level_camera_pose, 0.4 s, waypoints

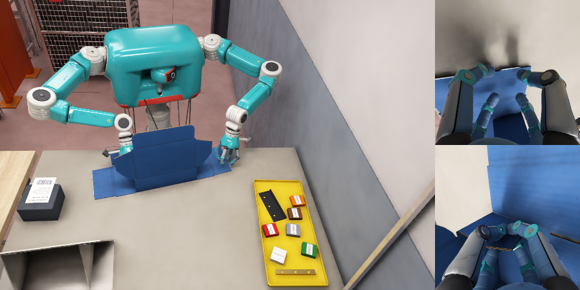R -264 1023 856, 20 82 -54, 50 39 78, 0, tips 0 -6 123, 7 0 122, 0 8 123, -7 0 122. L 105 1034 966, -14 94 -31, 89 -1 -45, 40, tips 0 26 123, 32 0 125, 0 -27 123, -27 0 123. Base. Camera 1061, 5 70 72, 100 -7 0
R434756464520582446550539578000t500500500i500500500m500500500r500500500 L526759491486594469589499455040t500500500i500500500m500500500r500500500 B500500500

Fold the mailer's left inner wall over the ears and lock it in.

R434760464520584449549537579000t500526480i467500470m500465467r534500470 L525758491484594469590500456040t500499499i486500496
